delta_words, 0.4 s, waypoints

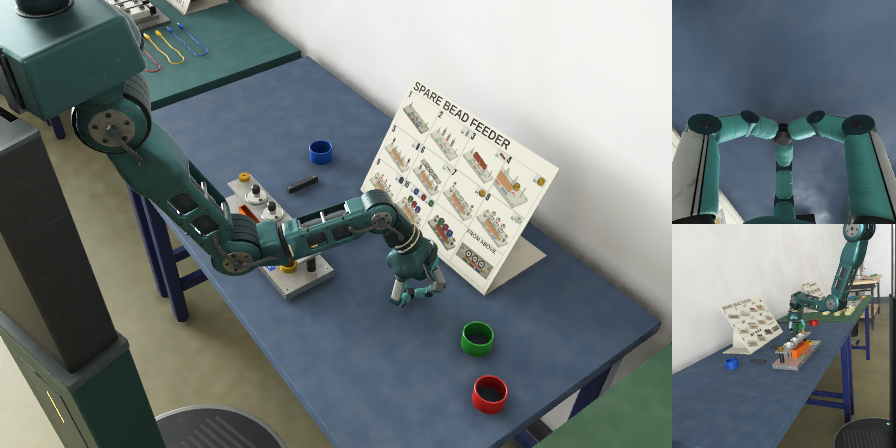R 135 1063 909, 0 100 0, -100 0 8, 13, tips 0 -16 135, 12 7 135, -13 7 135. Base. Camera 1078, -1 69 73, 100 1 0

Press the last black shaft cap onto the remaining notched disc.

R left 129 up 64 away 67 ccw 15 close 13t500508495i489494492m511493491 B500500500
